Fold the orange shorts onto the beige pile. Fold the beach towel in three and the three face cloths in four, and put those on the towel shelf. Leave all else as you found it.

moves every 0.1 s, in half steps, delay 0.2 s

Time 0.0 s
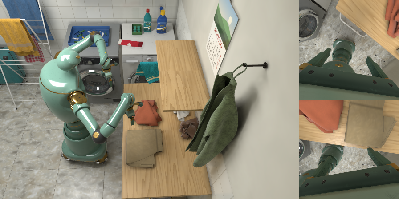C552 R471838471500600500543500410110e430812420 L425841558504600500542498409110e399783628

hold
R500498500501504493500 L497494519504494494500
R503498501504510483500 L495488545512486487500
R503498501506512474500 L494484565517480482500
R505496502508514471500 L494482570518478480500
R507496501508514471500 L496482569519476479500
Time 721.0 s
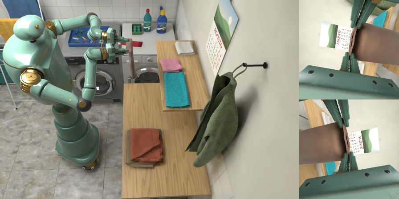C552 R476729524595509531507400505004e411764448 L473728548597510477490599504004e401741624

B520530500
B522533500
B524536500
B525538500
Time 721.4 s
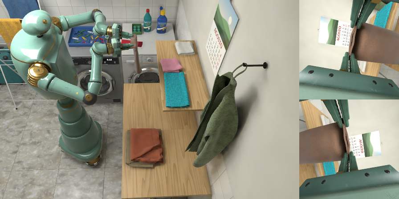C552 R483729536595509531508400506004e417764459 L480728560597510477490599504004e408741636

B527541500
B528541500
B527541500
B526540500
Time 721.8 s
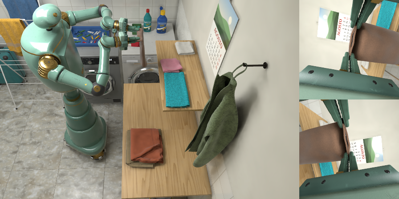C552 R493729554595509531508400506004e427764476 L490728578597510477490599504004e418741652

B526540500
B525538500
B524535500
B522532500
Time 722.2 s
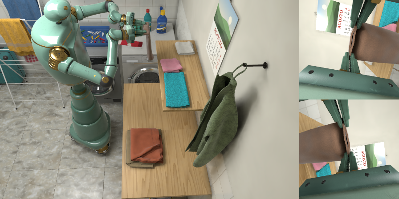C552 R503729571595509531508400506004e437764494 L500728595597510477490599504004e428741670

R498498496 B519528500
B516524500
B512519500
B509515500
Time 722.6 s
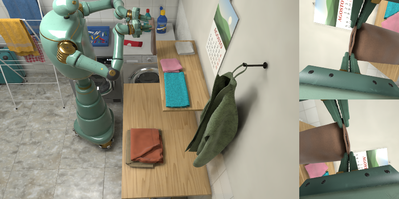C552 R512729585595509531508400506004e446764508 L509729609597511477490599504004e437741684

B507510500
hold
hold
hold
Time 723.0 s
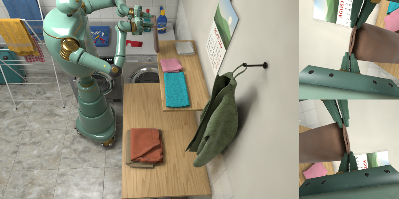C552 R515729591595509531508400506004e450764515 L512729615597510477490599504004e441741691

hold
hold
hold
hold
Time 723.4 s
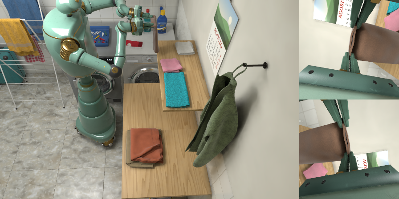C552 R515728590595509531507400506004e450764515 L512728614597510477490599504004e441741691

hold
hold
hold
hold
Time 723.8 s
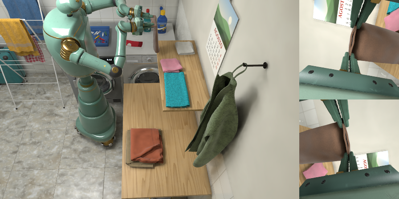C552 R515729590595509531508400506004e450764515 L512728614597511477490599504004e441741691

R534498503 L536498503
R569498504 L571498503
R583498503 L586498504
R582496501 L585498502
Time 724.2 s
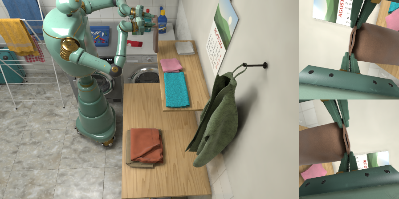C552 R520728591595509531508400506004e451763515 L517728615597511477490599504004e441741691

R581494501 L581496503
R580494504 L578496505
R577496503 L575496504
R571498503 L571498503502500499500
